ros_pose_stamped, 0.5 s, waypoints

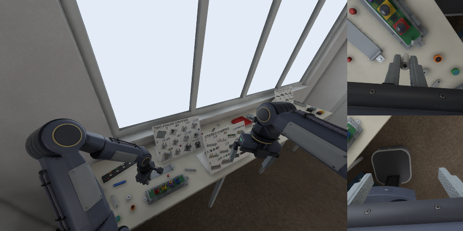R 400 -197 428, 0 0 -100, 0 -100 0, 110. L 362 246 150, 0 0 -100, -99 14 0, 15. Base. Camera 59 21 831, 81 20 -55, 24 -97 0
right_pose: {position: {x: 0.3997, y: -0.1971, z: 0.4284}, orientation: {x: 1.000, y: 0.000, z: -0.001, w: 0.000}}
right_gripper: {position: 0.1100}
left_pose: {position: {x: 0.3622, y: 0.2464, z: 0.1499}, orientation: {x: -0.656, y: 0.755, z: 0.000, w: 0.002}}
left_gripper: {position: 0.0146}
base: {forward: 0.0000, left: 0.0000, turn_left: 0.000}

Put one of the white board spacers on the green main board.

right_pose: {position: {x: 0.3999, y: -0.1969, z: 0.4284}, orientation: {x: 1.000, y: 0.000, z: -0.001, w: 0.000}}
left_pose: {position: {x: 0.3441, y: 0.2351, z: 0.1471}, orientation: {x: -0.669, y: 0.743, z: 0.002, w: -0.002}}
left_gripper: {position: 0.0000}
base: {forward: 0.0000, left: 0.0001, turn_left: 0.000}
